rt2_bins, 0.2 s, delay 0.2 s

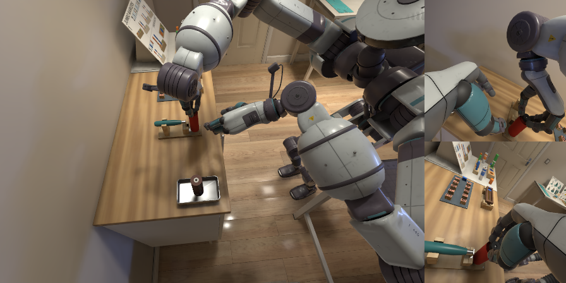R 787 -103 1013, 1 0 -100, -53 -85 -1, 15, tips 22 41 153, 34 76 154, 9 77 154. L 728 24 1078, 35 -68 -65, -89 -46 0, 36, tips 21 -19 153, 21 -97 155, 9 -54 93. Base. Camera 857 422 1556, -15 -55 -82, -96 29 -2

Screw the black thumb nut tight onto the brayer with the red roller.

0 128 128 128 129 128 46 255 128 130 127 128 127 128 128 127 128 128 128 128 128 128 128 177 128 128 128 128 128 128 128 128 128 128 128 128
